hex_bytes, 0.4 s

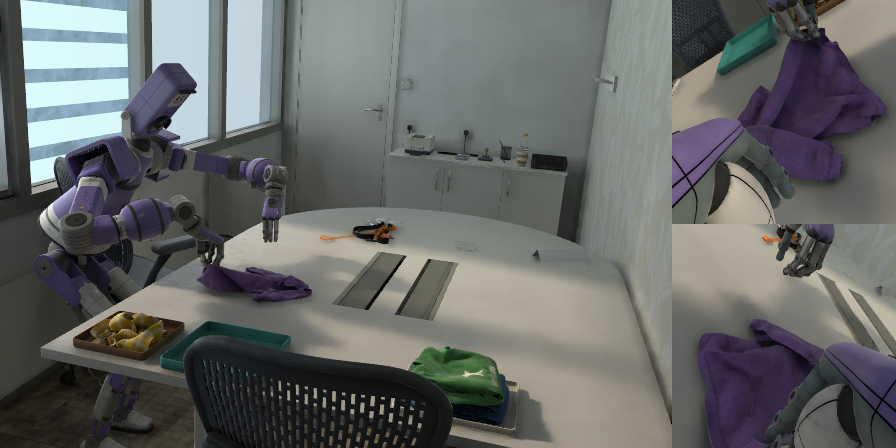R -361 688 2014, -1 100 0, 75 0 66, 0, tips 14 38 125, 21 49 125, 2 47 126, -13 47 122. L -202 669 2299, 0 100 7, -2 -7 100, 28, tips 15 -25 124, 21 -68 125, 4 -69 125, -13 -69 122. Base. Camera 782, 1 26 97, 100 -6 0

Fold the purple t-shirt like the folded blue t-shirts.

7E57CB7B77DE7F97E8FFF80080080080080080080080080080080080081781F7F5827808800B4D800800800800800800800800800800800800800800800
